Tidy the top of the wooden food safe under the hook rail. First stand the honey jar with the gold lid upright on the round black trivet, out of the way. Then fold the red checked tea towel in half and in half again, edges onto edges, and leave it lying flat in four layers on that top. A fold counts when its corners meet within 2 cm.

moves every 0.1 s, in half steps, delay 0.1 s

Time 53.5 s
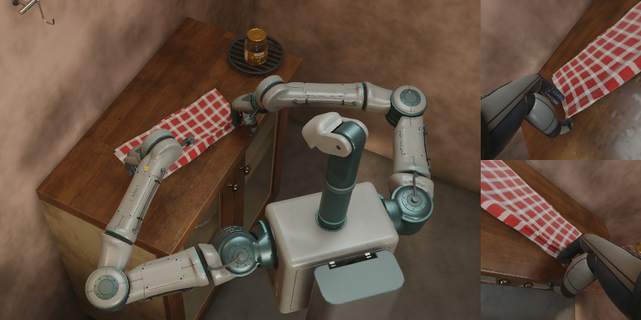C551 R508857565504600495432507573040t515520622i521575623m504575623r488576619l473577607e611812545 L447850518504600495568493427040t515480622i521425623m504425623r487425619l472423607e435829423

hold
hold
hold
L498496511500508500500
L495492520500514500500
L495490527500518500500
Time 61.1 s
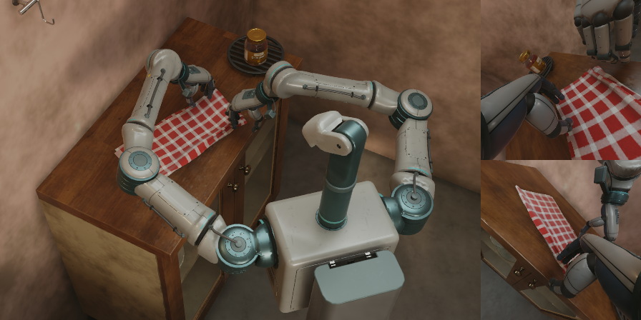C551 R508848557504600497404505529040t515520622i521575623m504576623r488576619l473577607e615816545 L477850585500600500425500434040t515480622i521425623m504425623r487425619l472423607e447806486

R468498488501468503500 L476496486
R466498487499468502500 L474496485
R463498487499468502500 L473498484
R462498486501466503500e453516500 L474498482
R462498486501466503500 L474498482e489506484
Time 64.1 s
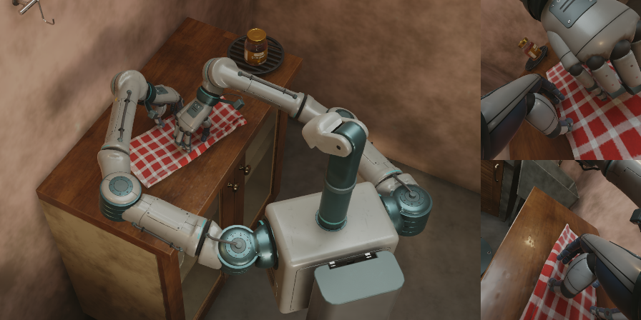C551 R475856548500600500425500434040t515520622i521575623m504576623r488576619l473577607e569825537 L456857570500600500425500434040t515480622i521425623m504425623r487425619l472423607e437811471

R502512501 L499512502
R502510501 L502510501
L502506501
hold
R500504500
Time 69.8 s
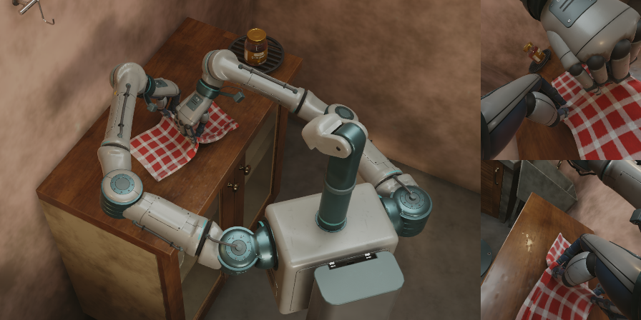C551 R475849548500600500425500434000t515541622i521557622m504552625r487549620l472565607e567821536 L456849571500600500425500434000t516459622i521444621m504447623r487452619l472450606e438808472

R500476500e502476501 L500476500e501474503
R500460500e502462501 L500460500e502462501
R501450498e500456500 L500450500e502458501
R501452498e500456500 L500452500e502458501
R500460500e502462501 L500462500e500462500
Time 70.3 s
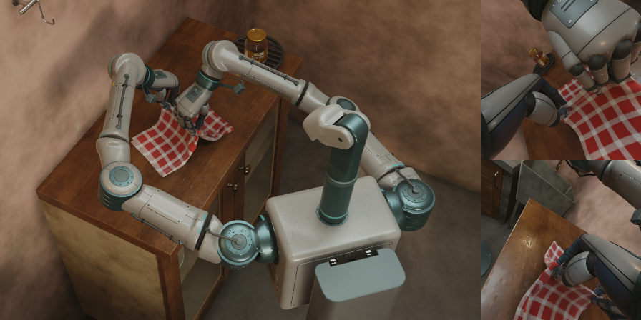C551 R475839548500600500425500434000t515541622i521557622m504552625r487549620l472565607e567814536 L456839571500600500425500434000t516459622i521444621m504447623r487452619l472450606e439801472

R499464502e502464501 L498464499e500462500
R499464502e502462501 L497462501e500460500
R500466500e502462501 L500464500e499460502
R501474498e503470502 L500476500e499468502
hold
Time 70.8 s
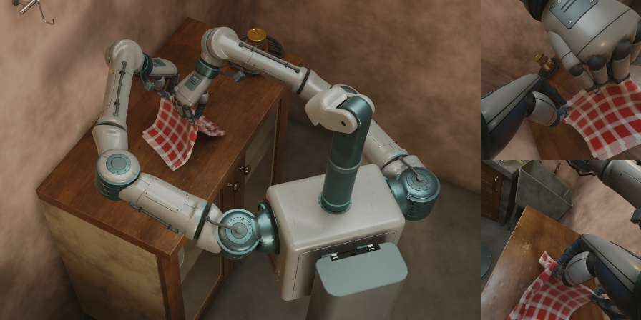C551 R475829548500600500425500434000t515541622i521557622m504552625r487549620l472565607e567803536 L456829571500600500425500434000t516459622i521444621m504447623r487452619l472450606e438790472

hold
hold
L500498500
hold
hold
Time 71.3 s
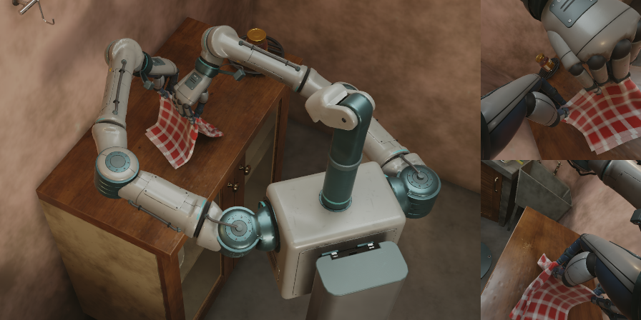C551 R475829548500600500425500434000t515541622i521557622m504552625r487549620l472565607e567801536 L456829571500600500425500434000t516459622i521444621m504447623r487452619l472450606e438788472

hold
hold
hold
R501490498 L499490497
R501478494500498500500 L500478493499498502500
R502472489500496500500 L500472488499496502500
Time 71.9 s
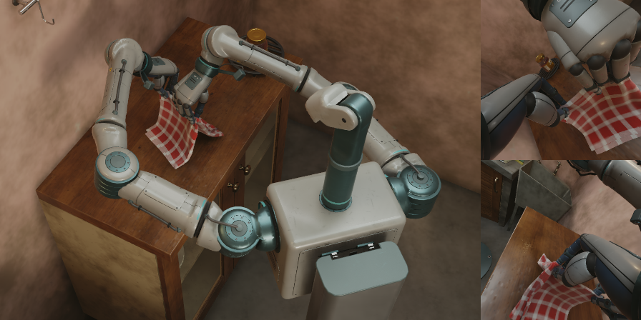C551 R475828548500600500425500434000t515541622i521557622m504552625r487549620l472565607e567801536 L456828570500600500425500434000t516459622i521444621m504447623r487452619l472450606e438788472

R501468487500496500500 L501470487500496500500
R500468488500496500500 L499468486501496498500
R500468488500496500500 L496468484500494500500
R502470485500494500500 L495470481500494500500
R501470482500494500500 L497470477500494500500
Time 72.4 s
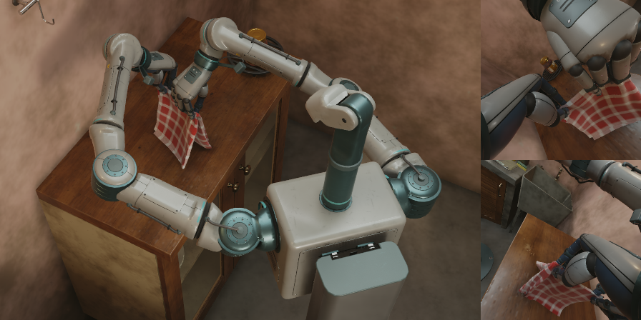C551 R475820545500600500428500431000t515541622i521557622m504552625r487549620l472565607e566796535 L455820567500600500428500431000t516458622i521444621m504447623r487452619l472450606e437785468

R501478479500494500500 L498478476498494499500
R501484479500492500500 L498484473498492499500
R502490478500490500500 L494488471500490500500
R501492475500488500500e491502495 L492490470500488500500
R499492474500488500500 L493492468500488500500
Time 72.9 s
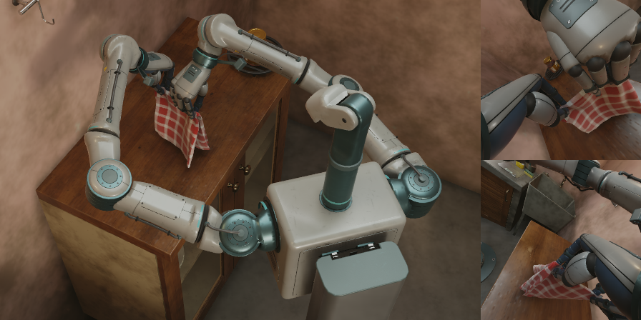C551 R476814540500600500433500426000t515541622i521557622m504552625r487549620l472565607e566793534 L455815560500600500433500426000t516458622i521444621m504447623r487452619l472450606e435785460

R498492473498488499500 L491492464500488500500
R498492473498488499500 L489492463500488500500
R497494470500488500500 L489494461500488500500t501481491
R496494467500488500500 L489494461498488499500
R497496470500488500500 L489496461498490499500
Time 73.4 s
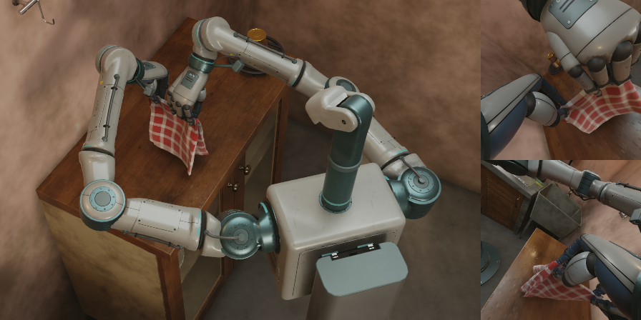C551 R475812532500600500442500419000t515541622i521557622m504552625r487549620l472565607e563793532 L452813550500600501442500418000t516458622i521444621m504447623r487452619l472450606e433789449

R496498472500490500500 L489496461500490500500
R496498472500490500500 L488498462500490500500
R496498472500490500500 L488498465499492502500
R496498476500492500500e489504496 L489498468499492502500
R496500479500494500500 L490498470498492499500
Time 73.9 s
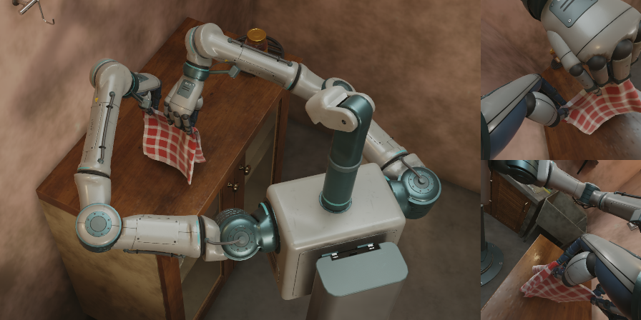C551 R474811524500600500451500413000t515541622i521557622m504552625r487549620l472565607e561792530 L449812539500600501450500413000t516458622i521444621m504447623r487452619l472450606e432795440

R497500482500494500500 L492500474498494499500
L495500485
R499500497
L499500502500500500500
hold
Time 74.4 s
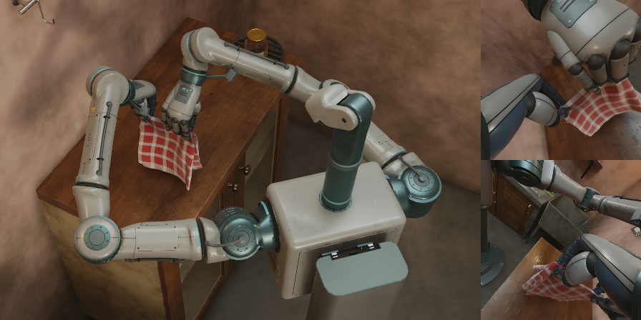C551 R473811520500600500454500411000t515541622i521557622m504552625r487549620l472565607e560793530 L447811534500600500454500411000t516458622i521444621m504447623r487452619l472450606e432797435

hold
L500500500
hold
hold
hold
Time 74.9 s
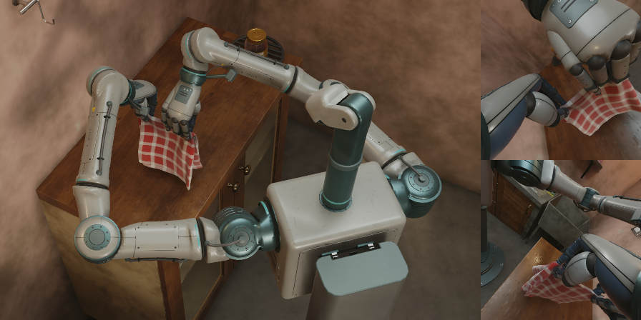C551 R473811520500600500454500411000t515541622i521557622m504552625r487549620l472565607e560793530 L447812534500600500454500411000t516458622i521444621m504447623r487452619l472450606e432797435

hold
hold
hold
hold
hold
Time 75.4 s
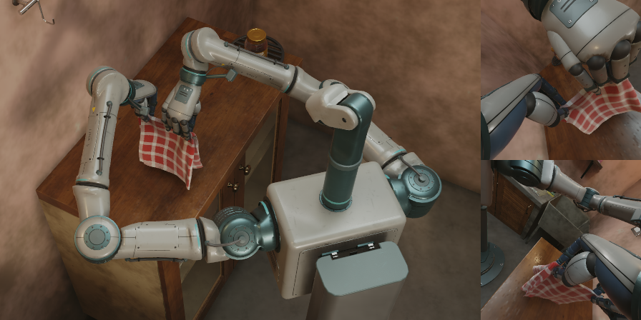C551 R473811521500600500454500411000t515541622i521557622m504552625r487549620l472565607e560793530 L447812534500600500454500411000t516458622i521444621m504447623r487452619l472450606e432797435

hold
hold
hold
hold
hold
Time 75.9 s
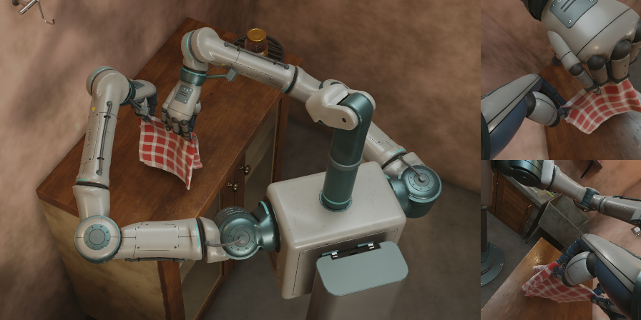C551 R473811521500600500454500411000t515541622i521557622m504552625r487549620l472565607e560793530 L447812534500600500454500411000t516458622i521444621m504447623r487452619l472450606e432797435

hold
hold
hold
hold
R502504501 L501506503
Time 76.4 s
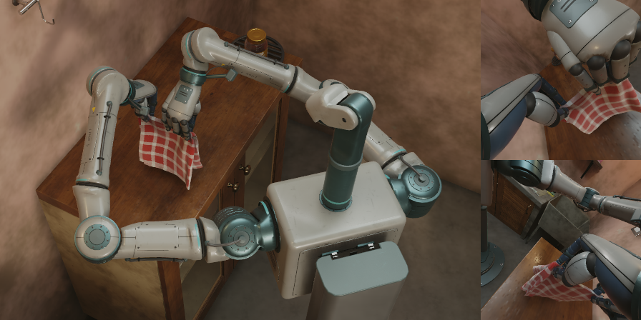C551 R473811521500600500454500411000t515541622i521557622m504552625r487549620l472565607e560793530 L447812534500600500454500411000t516458622i521444621m504447623r487452619l472450606e432797435

R504510505 L503512507
R504514509 L505514508
R505514510 L507514509
R507512511 L505512510
R507512511t502520491 L505512510
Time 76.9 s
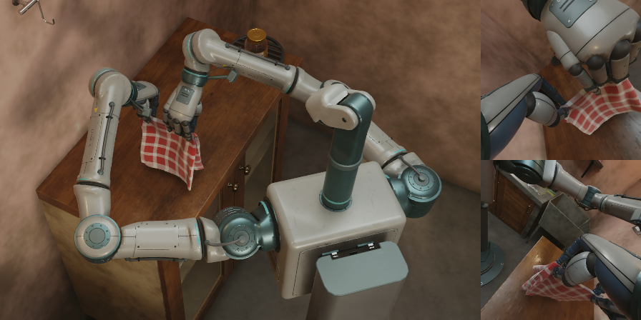C551 R474814522500600500454500411000t516541622i521557622m504552625r487549620l472565607e561794531 L448814536500600500454500411000t516458622i521444621m504447623r487452619l472450606e432797436

R508514514 L508512514
R510514515 L509514517
R510512518 L509512520
R511512521 L509512520
R511512521 L509512520
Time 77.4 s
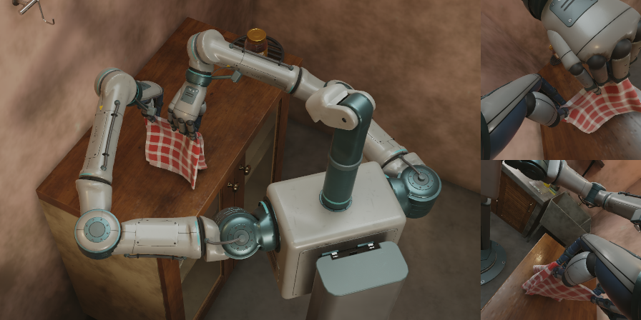C551 R477818527500600500454500411000t516541622i521557622m504552625r487549620l472565607e564797533 L451818540500600500454500411000t516458622i521444621m504447623r487452619l472450606e432795439

R512512519 L511514521
R513512522 L513514522
R513512522e506512506 L512512523
R513514524 L512510526
R513512524 L513512524
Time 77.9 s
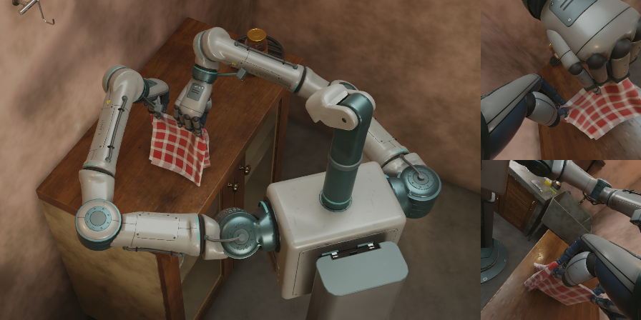C551 R480821532500600500454500411000t516541622i521557622m504552625r487549620l472565607e566799535 L454821546500600500454500411000t516458622i521444621m504447623r487452619l472450606e432793442

R513512524 L512512523
R513514524 L512512523
R512516523 L512514523
R512518523 L512518523
R513518522 L511520521
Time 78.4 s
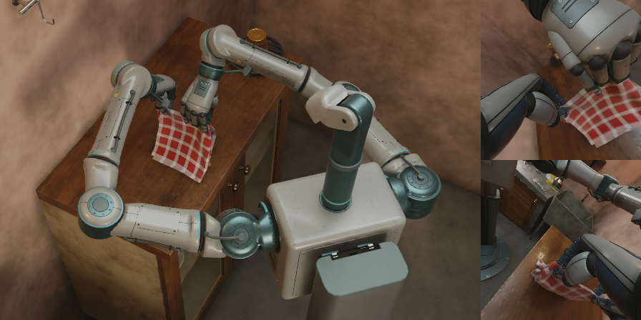C551 R483825539500600500454500411000t516541622i521557622m504552625r487549620l472565607e568801536 L457825552500600500454500411000t516458622i521444621m504447623r487452619l472450606e433791448

R513518522 L511520521e500504519
R511520521 L511522521
R511524521 L511522521
R511524521 L511522521
R511522521e503516502 L511524521
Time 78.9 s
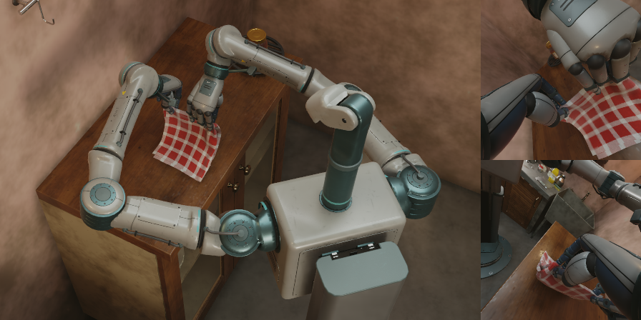C551 R486830544500600500454500411000t516541622i521557622m504552625r487549620l472565607e570803538 L460831558500600500454500411000t516458622i521444621m504447623r487452619l472450606e433790453

R511522521 L511524521e503498518
R511522521e503512502 L511522521
R512522519 L511520521e503492518
R513526517 L510526518
R511522521 L510522518
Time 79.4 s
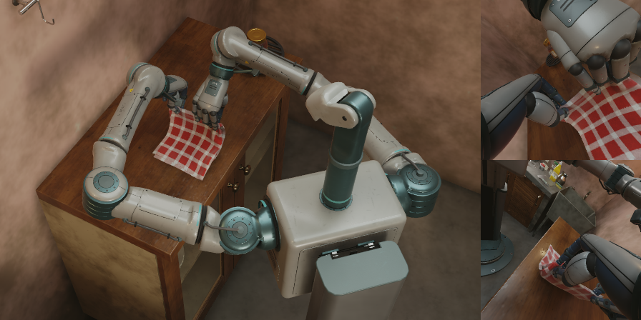C551 R490838550500600500454500411000t516541622i521557622m504552625r487549620l472565607e572808538 L464838564500600500454500411000t516458622i521444621m504447623r487452619l472450606e434790460

R509520520 L509520520
R510522518 L510522518
R510522518 L510522518
R510522518 L509522517
R510522518 L509520517
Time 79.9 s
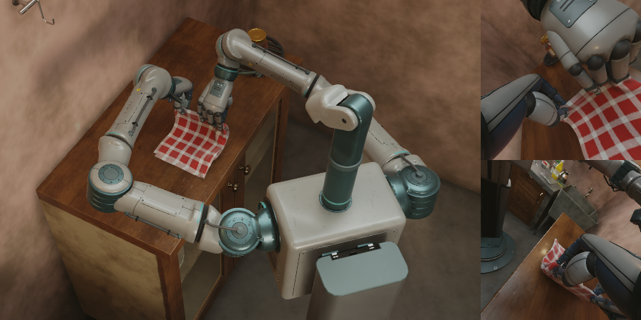C551 R492843555500600500454500411000t516541622i521557622m504552625r487549620l472565607e573810539 L466843569500600500454500411000t516458622i521444621m504447623r487452619l472450606e435790464

R510520515 L509520517
R510518515 L509520517
R510518515 L509518517
R509518517 L507516516
R507516516 L507516516
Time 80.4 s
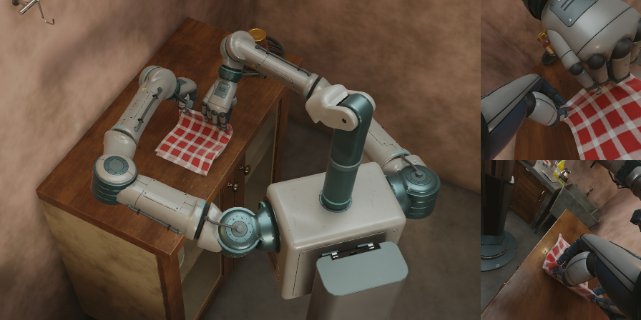C551 R495848560500600500454500411000t516541622i521557622m504552625r487549620l472565607e574812539 L469849573500600500454500411000t516458622i521444621m504447623r487452619l472450606e437790470

R508514514 L507516516
R508514514 L508514514
R508512514 L506512513
R506512513 L506512513
R506512513 L506510513
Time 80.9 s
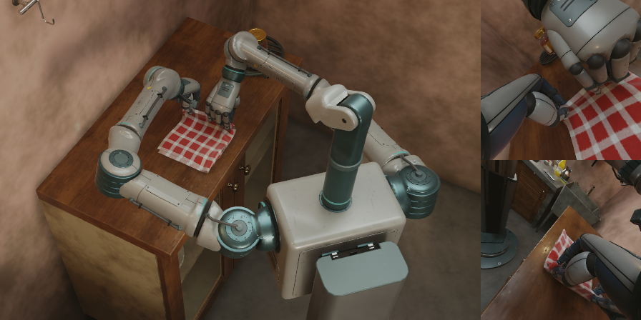C551 R497852564500600500454500411000t516541622i521557622m504552625r487549620l472565607e573812538 L471853577500600500454500411000t516458622i521444621m504447623r487452619l472450606e439791474

R507510511 L504510512
R505510510 L505508510
L503506507
hold
hold
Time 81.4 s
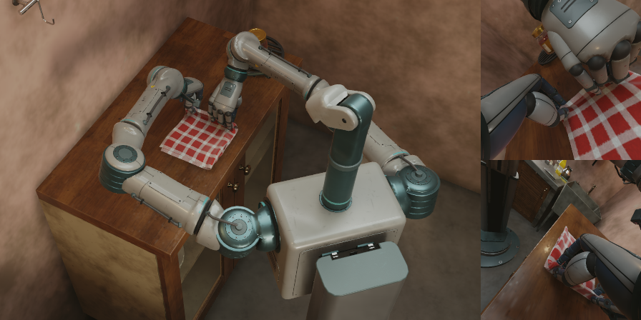C551 R498855567500600500454500411000t516541622i521557622m504552625r487549620l472565607e572812538 L472855580500600500454500411000t516458622i521444621m504447623r487452619l472450606e440791477

hold
R502500504 L501498503
R503500507502500501500 L503498507
R505500508 L505500508
R507500509501500503500 L505502508
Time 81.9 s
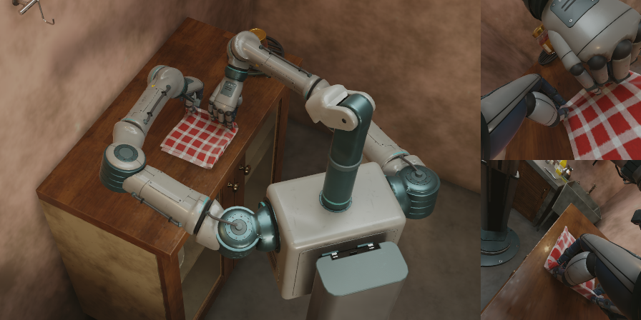C551 R498855567499600501454500411000t516541622i521557622m504552625r487549620l472565607e572812538 L473855581500600500454500411000t516458622i521444621m504447623r487452619l472450606e441791478

R507500509502500504500 L504502509
R507502509502500504500 L505500510
R507502511502500504500 L505500510
R507502511501500505500 L505502510
R507502511501500505500 L505504510
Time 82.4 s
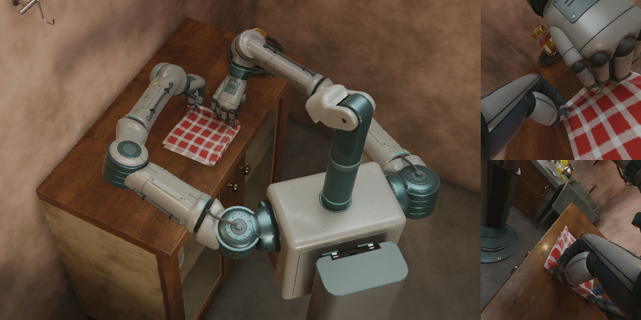C551 R500855570496600502454500411000t516541622i521557622m504552625r487549620l472565607e574813539 L474855584500600500454500411000t516458622i521444621m504447623r487452619l472450606e442791481

R507504511502500504500 L505504510e504508509
R505502510502500504500 L505502510
R504502509502500504500 L504502509
R507502509502500504500 L504504509
R507504509502500504500 L504504509
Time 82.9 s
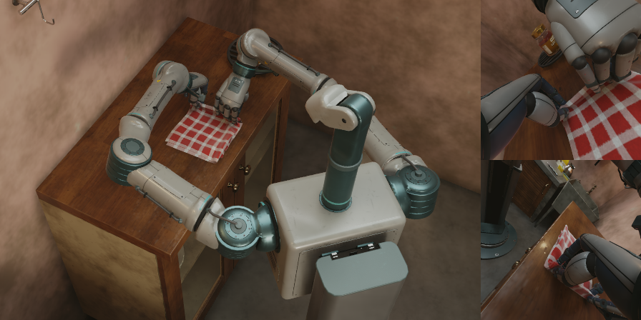C551 R501856573492600504454500411000t516541622i521557622m504552625r487549620l472565607e577814540 L476856586500600500454500411000t516458622i521444621m504447623r487452619l472450606e443792483

R505504508502500504500 L504504509
R501504505
R501502503 L501502503
hold
hold
hold
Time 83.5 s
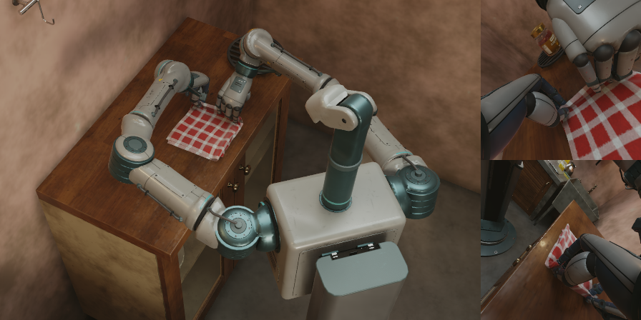C551 R502857574490599505454500411000t516541622i521557622m504552625r487549620l472565607e579814541 L476857588500600500454500411000t516458622i521444621m504447623r487452619l472450606e445792485

Rt501513494
Rt498493500
Rt496485503
Rt496485502m500491496
Rt496484501
Rt497484500
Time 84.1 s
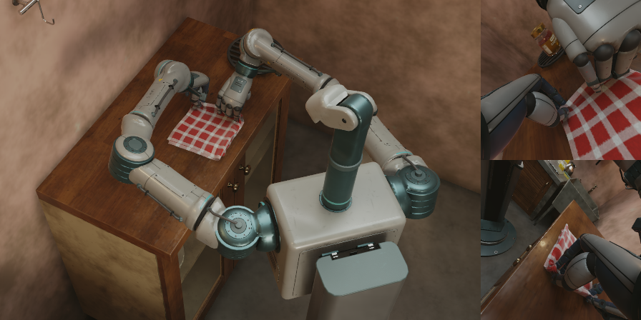C551 R502857574490599505454500411005t512527625i520551620m505543620r487549620l472565607e579814541 L476857588500600500454500411000t516458622i521444621m504447623r487452619l472450606e445792485

Rt497484500
Rt497484499
hold
hold
hold
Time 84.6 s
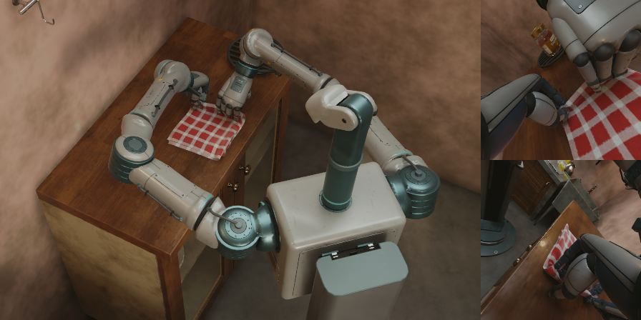C551 R502857574490599505454500411027t508504624i520551620m504542620r487549620l472565607e579814541 L476857588500600500454500411000t516458622i521444621m504447623r487452619l472450606e445792485

hold
Li500497500m500496500r500497501l500497501
Ll498495501
Li499496501m500496500r500497501l499495501
Li499492501m500496500r501497500l499495501
Li500494501m500496500r501497500l499495501
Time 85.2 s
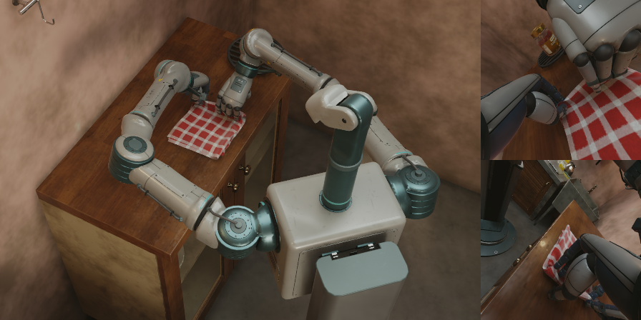C551 R502857574490599505454500411028t508503624i520551620m504542620r487549620l472565607e579814541 L476857588500600500454500411000t516449619i520434623m504439625r487449620l471445607e445792485

Lm500496499r501497500l499495501
Li500497500m500496500r501497500l499495501
Li500497500m500496499r501497500l500495500
Li500497500m500497499r500497500l500495500
Li500497500m500497499r500497500l500495500
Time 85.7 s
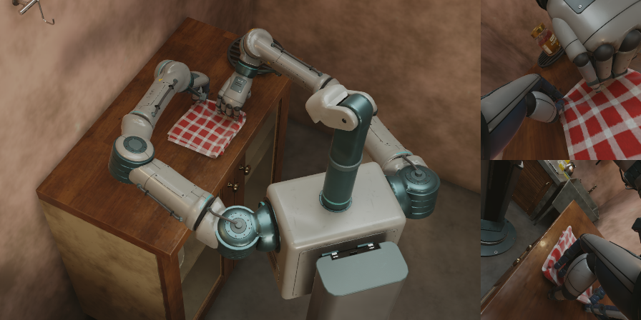C551 R502857574490599505454500411028t508503624i520551620m504542620r487549620l472565607e579814541 L476857588500600500454500411000t517442614i521426624m504431624r489444620l470437608e445792485

Li500497500m500497499r500497500l500495500
Li500497500m500496499r500497500l500495500
Li500497500m500496500r500497500l501495500
Li500497500m500495500r500497500l501495500
Li500497500m500494500r500497500l501495499
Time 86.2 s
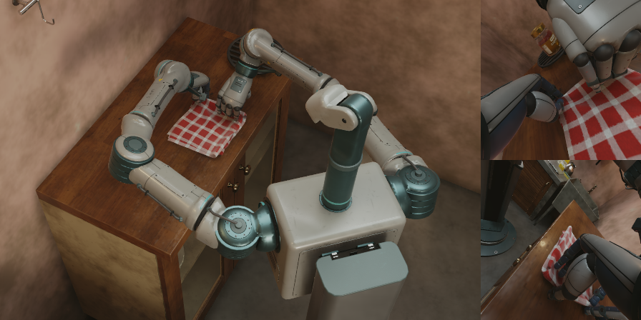C551 R502857574490599505454500411028t508503624i520551620m504542620r487549620l472565607e579814541 L476857588500600500454500411001t517440613i521421624m504425623r489440620l470429608e445792485

Li500497500m500495500r500497500l501495499
Lt500506503i500505500m500501500r499492499l502500500
Lt498540509i500504499m500502500r499489499l501495499
Li500502499
Lt498532505r499491500
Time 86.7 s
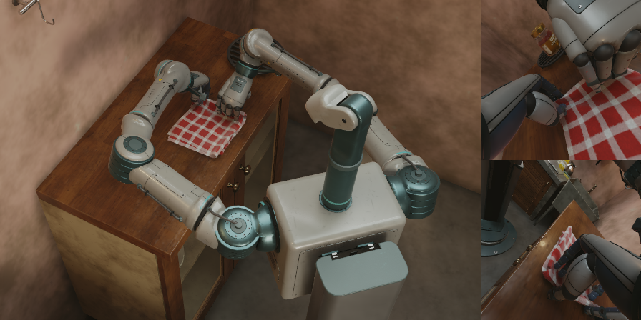C551 R502857574490599505454500411028t508503624i520551620m504542620r487549620l472565607e579814541 L476857588500600500454500411022t516460620i521423623m504423623r488429619l472423607e445792485

Li500499500
Lt500506500
hold
hold
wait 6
L504498512
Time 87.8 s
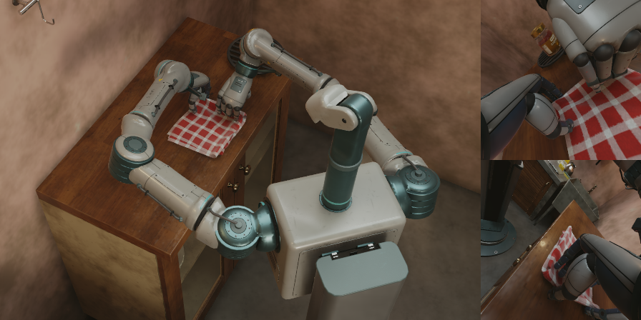C551 R502857574490599505454500411028t508503624i520551620m504542620r487549620l472565607e579814541 L476857588500600500454500411045t515482622i521422623m504423623r487422620l472421607e445792485

L508494521
L506488517
L500480507
L498468499
L494462494
